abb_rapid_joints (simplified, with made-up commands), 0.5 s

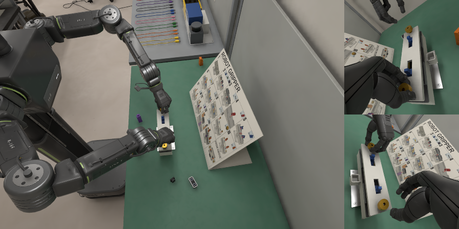R joints 99 55 -118 95 100 -32 -9, 559 -226 177, 0 0 -100, 72 69 0, 28, tips 13 19 104, 20 60 106, 6 59 105, -9 34 55, -18 33 50. L joints 91 17 -119 81 92 -25 7, 555 -29 122, -1 0 -100, -52 85 1, 13, tips 19 -19 104, 21 -44 105, 5 -45 105, -8 -36 47, -18 -35 42. Torso joints 802. Base. Camera 614 -592 912, -2 56 -83, 100 -7 -7
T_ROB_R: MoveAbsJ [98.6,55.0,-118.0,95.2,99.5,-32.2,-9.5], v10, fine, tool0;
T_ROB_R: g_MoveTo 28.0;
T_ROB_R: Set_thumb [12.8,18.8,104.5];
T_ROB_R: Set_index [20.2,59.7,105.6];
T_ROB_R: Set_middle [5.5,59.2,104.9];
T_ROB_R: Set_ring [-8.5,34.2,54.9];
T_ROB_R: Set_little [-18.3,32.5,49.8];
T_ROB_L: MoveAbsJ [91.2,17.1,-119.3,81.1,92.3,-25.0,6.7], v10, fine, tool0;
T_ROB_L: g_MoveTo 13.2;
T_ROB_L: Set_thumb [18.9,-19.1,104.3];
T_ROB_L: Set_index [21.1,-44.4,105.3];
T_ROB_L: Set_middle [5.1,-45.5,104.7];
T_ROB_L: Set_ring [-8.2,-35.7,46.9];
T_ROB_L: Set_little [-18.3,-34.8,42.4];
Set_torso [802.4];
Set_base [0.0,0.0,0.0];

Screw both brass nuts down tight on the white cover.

T_ROB_R: MoveAbsJ [98.5,54.7,-118.0,94.8,99.8,-32.2,-9.7], v10, fine, tool0;
T_ROB_R: g_MoveTo 28.2;
T_ROB_R: Set_thumb [12.9,19.0,104.5];
T_ROB_R: Set_middle [5.5,59.2,105.6];
T_ROB_R: Set_ring [-8.5,34.1,54.4];
T_ROB_R: Set_little [-18.2,32.6,49.4];
T_ROB_L: MoveAbsJ [91.0,17.0,-119.2,80.8,92.6,-25.2,6.6], v10, fine, tool0;
T_ROB_L: g_MoveTo 0.1;
T_ROB_L: Set_thumb [12.3,-65.4,77.6];
T_ROB_L: Set_index [14.3,-24.7,94.5];
T_ROB_L: Set_middle [3.0,-27.3,92.7];
T_ROB_L: Set_ring [-8.3,-35.1,47.2];
T_ROB_L: Set_little [-17.8,-34.0,43.2];
